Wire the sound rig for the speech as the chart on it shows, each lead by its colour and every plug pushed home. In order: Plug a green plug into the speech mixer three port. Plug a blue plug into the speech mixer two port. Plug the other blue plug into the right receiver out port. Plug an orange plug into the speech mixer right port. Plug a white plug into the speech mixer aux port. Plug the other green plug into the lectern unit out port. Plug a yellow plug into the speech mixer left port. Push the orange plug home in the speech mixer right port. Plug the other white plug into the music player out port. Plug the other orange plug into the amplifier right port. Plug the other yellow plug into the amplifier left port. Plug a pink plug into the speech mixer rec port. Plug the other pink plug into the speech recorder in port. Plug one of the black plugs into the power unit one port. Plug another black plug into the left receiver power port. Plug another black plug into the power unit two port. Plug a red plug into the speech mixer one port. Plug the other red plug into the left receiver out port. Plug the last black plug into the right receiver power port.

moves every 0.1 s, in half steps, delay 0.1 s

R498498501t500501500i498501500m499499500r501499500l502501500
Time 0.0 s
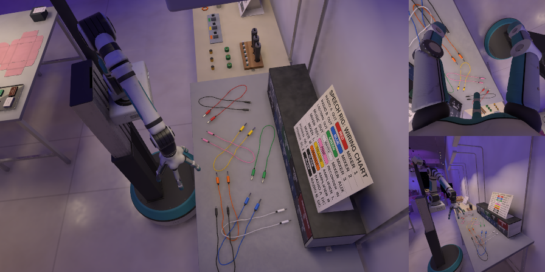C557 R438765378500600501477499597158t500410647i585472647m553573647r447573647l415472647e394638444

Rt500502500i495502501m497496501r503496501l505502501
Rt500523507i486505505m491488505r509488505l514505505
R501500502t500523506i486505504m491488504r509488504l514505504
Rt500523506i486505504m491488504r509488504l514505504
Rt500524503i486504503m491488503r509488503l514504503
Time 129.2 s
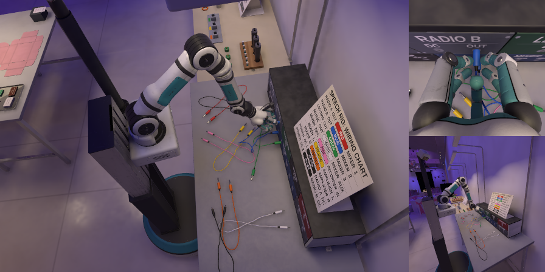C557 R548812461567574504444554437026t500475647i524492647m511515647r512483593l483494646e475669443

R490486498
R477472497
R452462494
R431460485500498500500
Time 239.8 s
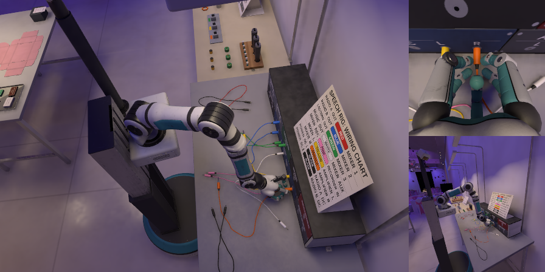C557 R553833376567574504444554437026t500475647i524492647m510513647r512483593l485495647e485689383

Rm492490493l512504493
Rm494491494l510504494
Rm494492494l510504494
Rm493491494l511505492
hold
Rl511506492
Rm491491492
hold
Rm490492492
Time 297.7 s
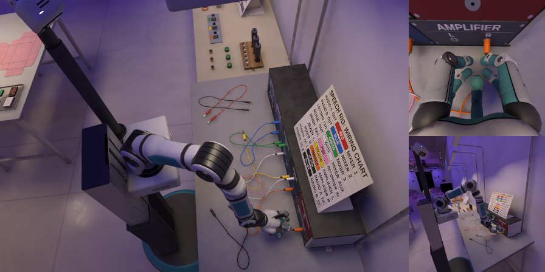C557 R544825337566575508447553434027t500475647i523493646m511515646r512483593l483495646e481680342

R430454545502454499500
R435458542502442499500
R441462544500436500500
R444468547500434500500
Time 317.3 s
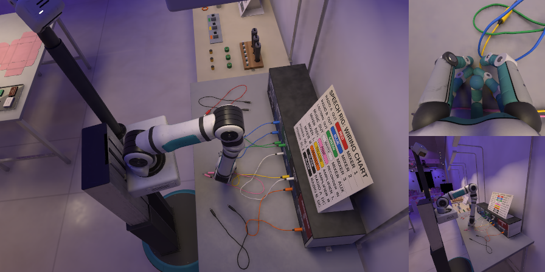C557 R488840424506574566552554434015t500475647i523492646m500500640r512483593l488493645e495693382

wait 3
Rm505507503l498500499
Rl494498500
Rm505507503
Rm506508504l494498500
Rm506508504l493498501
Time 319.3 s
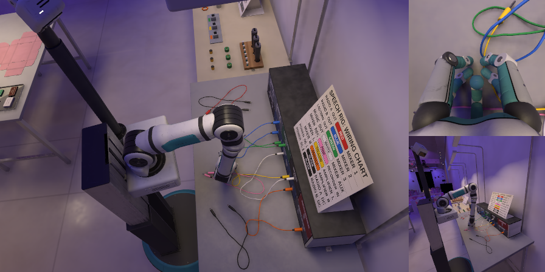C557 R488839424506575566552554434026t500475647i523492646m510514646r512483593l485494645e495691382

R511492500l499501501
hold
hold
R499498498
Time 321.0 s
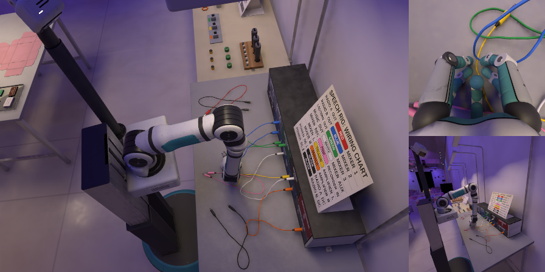C557 R492840424499574567559554440026t500475647i523492646m511513646r512483593l486494646e495692382

Rm489500499l504509498
Rm490500499l505508498
Rm491499499l506507497
Rm492497498l506505497
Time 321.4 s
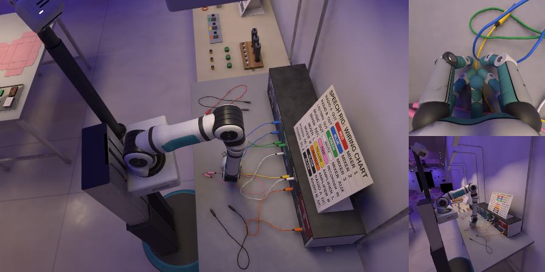C557 R492840424500574567559554440020t500475647i523492646m503507644r512483593l493500644e495692382

Rm493497498l504504498
hold
hold
hold
R494504496
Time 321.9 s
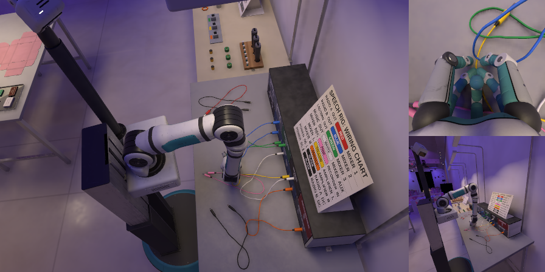C557 R492840424500575567559554440019t500475647i523492646m503505645r512483593l494499645e495692382

R491504489
R485502474
R478502464500502500500
R466502465500504500500
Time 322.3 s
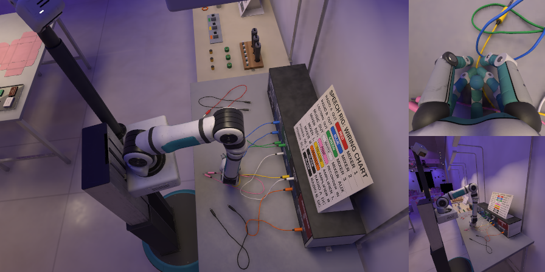C557 R490840419500574567559554440019t500475647i523492646m504505645r512483593l494499645e495693376

R454504474500504500500
R445504488498506501500
R442504501498506501500
R439506510500508500500
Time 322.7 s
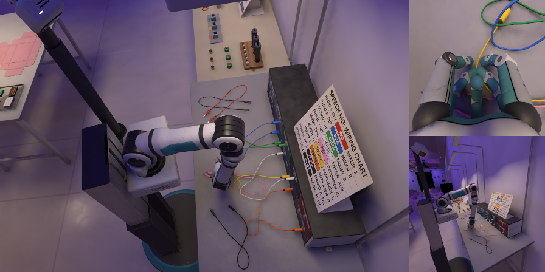C557 R481840416503574567556554438019t500475647i523492646m504504645r512483593l495499644e495693372

R441506514500510500500
R440504517498512501500
R438504517498512501500
R439504515498514501500
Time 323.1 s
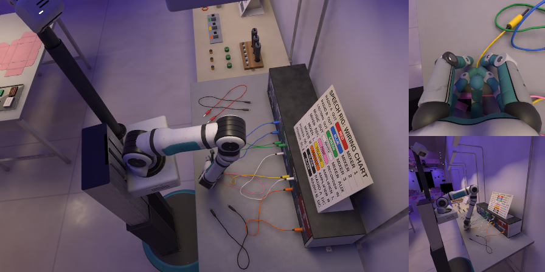C557 R468840419509574566551554433019t500475647i523492646m505504645r512483593l496499644e497699376

R440504512501516502500
R442504507501516502500
R447504503498514501500
R461504501498510501500
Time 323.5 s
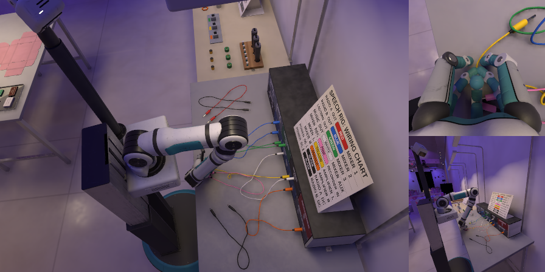C557 R457840421516574565542554427019t500475647i523492646m505504645r512483593l496499644e499707381

R474504500500506500500
hold
hold
hold
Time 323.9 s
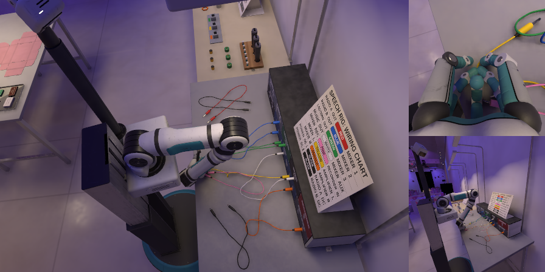C557 R455840422519574565541554426019t500475647i523492646m506504646r512483593l496499644e499710382

hold
Rt500488500i506498499m501506501l494498501
hold
Rt500488500i507498500m501507501
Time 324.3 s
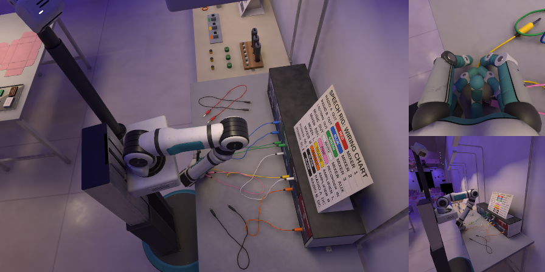C557 R455841422518574565541554426026t500467647i526491645m507504645r512483593l494498643e499710382

R497502499498500501500i509497501m498509501l494499501
Ri509497501m496511500l494500500
Rl493500501
R497502497m496511500l491500502
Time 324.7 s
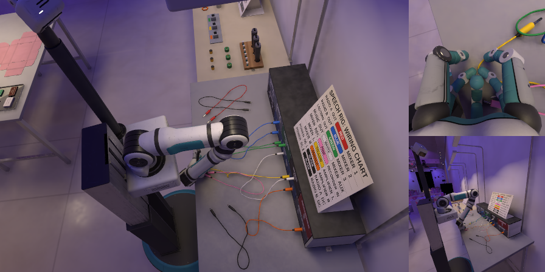C557 R455841422518574564541554426030t500462647i535488646m507507643r512483593l491497642e499710383

Rm498513502l488499505
Rm499516505l486499506
hold
Rm504504504l494499504
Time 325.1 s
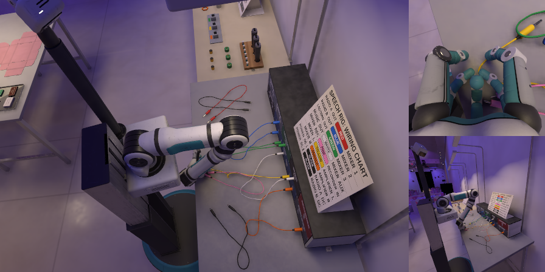C557 R454840422518574564541554426032t500462647i537488646m506510642r512483593l487495643e499709383

Rm507505505l493499504
R497504499m508506505l492499504
R497490499m509509505l489500505
R501478502500504500500m506512505l487501505
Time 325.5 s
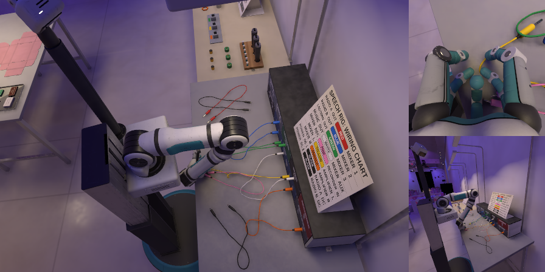C557 R454840421518575564540554426036t500462647i537488646m513514646r512483593l484494645e499708383

R510476509500522500500m502508504l489502504
R520480516500540500500m497500500l500500501
R523488519500544500500m495496498l505499499
R527494517500544500500m496494497l507499498
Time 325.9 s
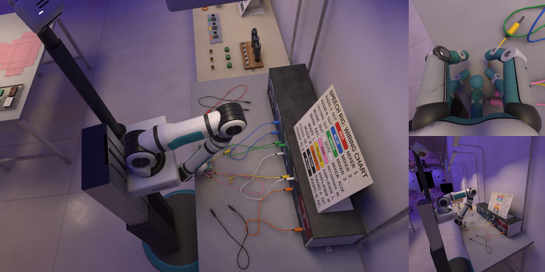C557 R459836425532575558521554419039t500461647i537488646m513519648r512483593l477495648e495706403

R520496511499532498500l505499498
R508496503499516498500l503500499
Rm499499500
hold
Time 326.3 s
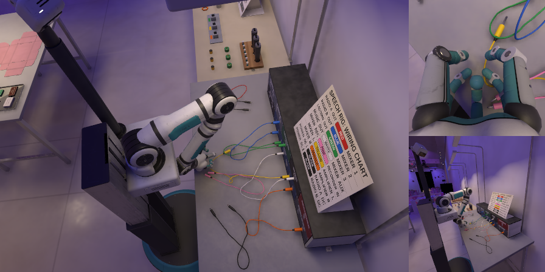C557 R462835426540575552509554416036t500461647i537488646m511515646r512483593l482494647e489706418

hold
hold
hold
R500500500
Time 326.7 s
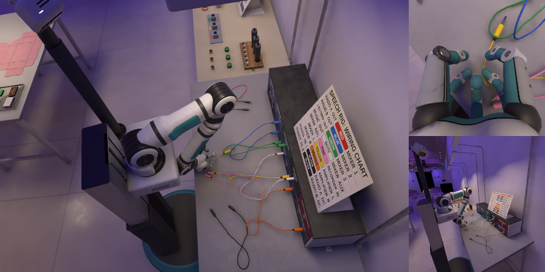C557 R462835426541575552509554416036t500462647i537488646m511515647r512483593l483495647e489706419

R501498502 B499498500
R502498504 B498496500
R502498506 B497495500
R502498510 B496494500
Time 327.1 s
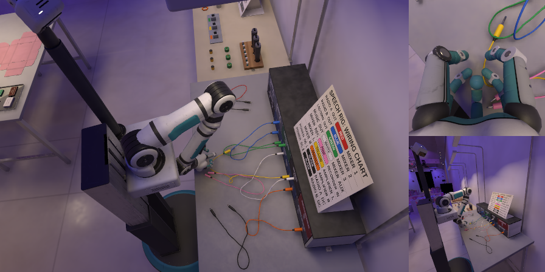C557 R462835426541575552509554416036t500462647i537488646m511515647r512483593l483495647e487705420

R504500516 B495493500
R505500517 B495492500
R505498517 B495491500
R506498519 B494490500
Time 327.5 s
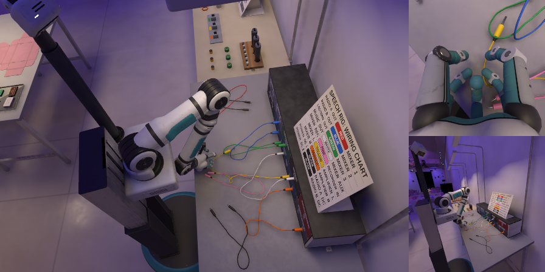C557 R462835426541575552509554416036t500462647i537488646m511515647r512483593l483495647e481703423

R507498523 B493489500
R508498525 B492488500
R508498525 B492487500
R508498525 B492487500
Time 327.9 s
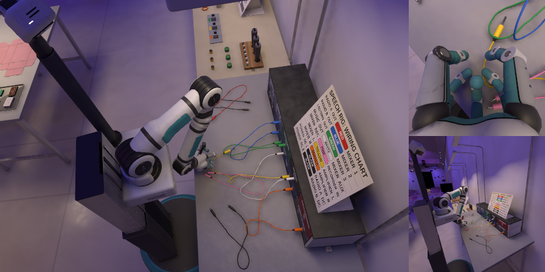C557 R462835426541575552509554416036t500462647i537488646m511515647r512483593l483495647e474699423

R509498527 B492487501
R508500529 B492486501
R508498529 B492486500
R509498527 B491486500
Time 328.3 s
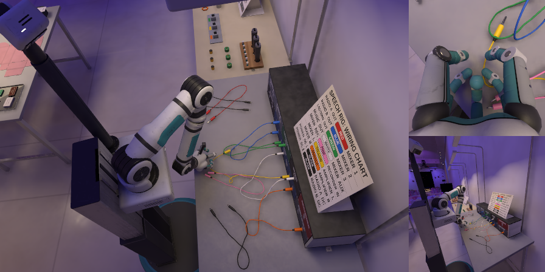C557 R462835426541575552509554416036t500462647i537488646m511515647r512483593l483495647e466696421

R509498527 B491486500
R509498527 B492487500
R509498527 B492488500
R508498525 B492488500
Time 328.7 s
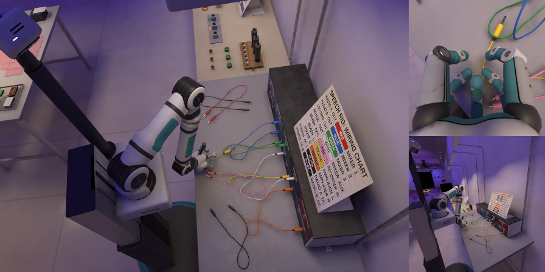C557 R462835426541575552509554416036t500462647i537488646m511515647r512483593l483495647e461694418

R505498522 B493488500
R506498519 B494489500
R508498518 B494490500
R506498519 B495492500
